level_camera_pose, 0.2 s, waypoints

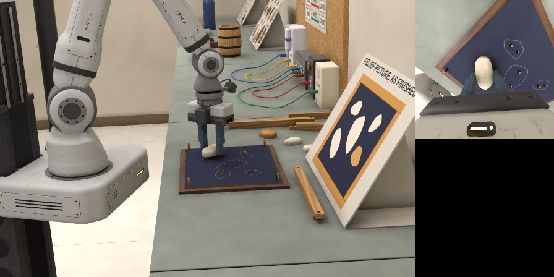R -12 499 1524, 0 100 0, 82 0 -57, 38. Camera 533, -1 30 96, 100 5 0
R497625631500600500582500443038

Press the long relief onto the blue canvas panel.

R497625631500600500582500443036
